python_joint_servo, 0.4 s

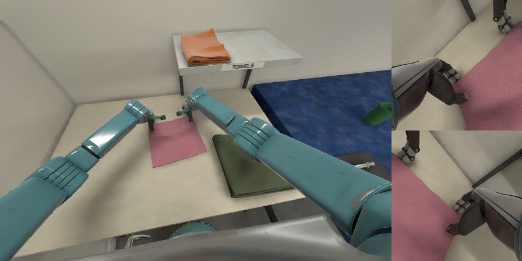R joints 62 -5 -44 36 22 -51 20, 659 -42 16, -3 -1 -100, 97 23 -4, 44, tips 15 17 124, 21 76 125, 4 76 125. L joints 54 16 -54 67 19 -66 50, 625 146 16, -3 0 -100, -99 -12 3, 44, tips 15 -17 124, 21 -76 125, 4 -77 125. Torso joints 321. Base. Head -8 52. Camera 138 -10 569, 61 -8 -79, -14 -99 0
right.servo_j([1.078, -0.079, -0.777, 0.631, 0.381, -0.890, 0.346])
right.gripper.move(0.044)
right.move_thumb(0.015, 0.017, 0.124)
right.move_index(0.021, 0.076, 0.125)
right.move_middle(0.004, 0.076, 0.125)
left.servo_j([0.945, 0.280, -0.940, 1.167, 0.329, -1.151, 0.867])
left.gripper.move(0.044)
left.move_thumb(0.015, -0.017, 0.124)
left.move_index(0.021, -0.076, 0.125)
left.move_middle(0.004, -0.077, 0.125)
torso.move(0.321)
base.move(0.000, 0.000, 0.000)
head.move(-0.138, 0.909)

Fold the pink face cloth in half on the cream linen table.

right.servo_j([1.068, -0.069, -0.785, 0.653, 0.383, -0.897, 0.355])
right.gripper.move(0.037)
right.move_thumb(0.015, 0.022, 0.124)
right.move_index(0.021, 0.072, 0.125)
right.move_middle(0.004, 0.072, 0.125)
left.servo_j([0.939, 0.282, -0.941, 1.177, 0.325, -1.154, 0.873])
left.gripper.move(0.036)
left.move_thumb(0.016, -0.023, 0.124)
left.move_index(0.021, -0.072, 0.125)
left.move_middle(0.004, -0.073, 0.125)
